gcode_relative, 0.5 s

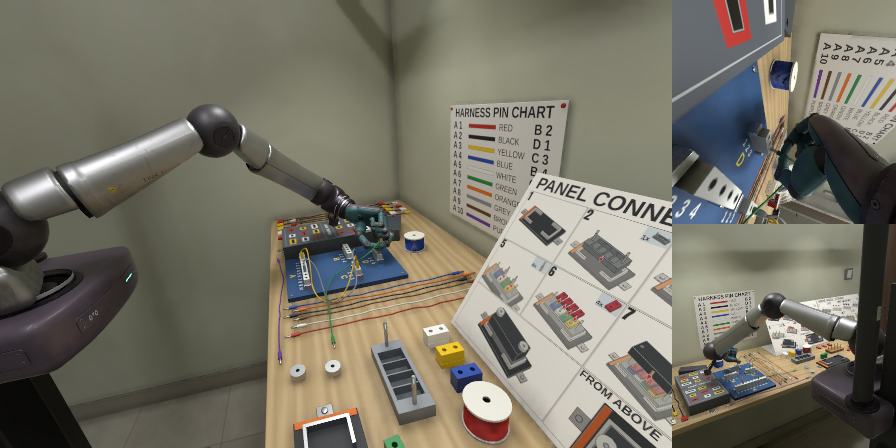R 682 196 56, 0 -82 -57, 100 0 0, 0, tips 18 37 106, 19 52 108, 7 45 62, -10 43 56, -22 41 51. Base. Camera 482 -495 405, 13 93 -35, 98 -18 -12

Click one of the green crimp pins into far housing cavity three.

G4 P0
